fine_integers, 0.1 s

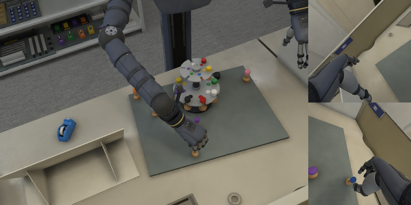R 702 -140 101, 0 0 -100, 61 79 0, 18, tips 14 24 124, 15 70 126, 6 44 74, -10 41 66, -22 39 60. L 570 250 302, 0 0 -100, -100 0 0, 96, tips 15 12 123, 21 -106 124, 4 -106 125, -13 -107 122, -28 -104 102. Camera 1249 -313 1045, -63 6 -77, 21 97 -10
70178,-13985,10104,-10076,-29756,-40,1808,1449,2366,12403,1495,6994,12557,640,4355,7413,-999,4052,6571,-2158,3927,5955,57046,25021,30231,22216,-22199,-13,9600,1504,1197,12309,2110,-10565,12424,396,-10619,12530,-1254,-10691,12154,-2815,-10437,10222

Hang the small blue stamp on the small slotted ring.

70096,-13984,9384,-10076,-29759,-38,1817,1470,2376,12406,1452,6956,12546,632,4383,7352,-1001,4047,6533,-2091,3926,5895,57036,25011,30245,22218,-22201,-11,9600,1503,1197,12309,2111,-10565,12424,396,-10619,12530,-1255,-10691,12154,-2815,-10436,10222
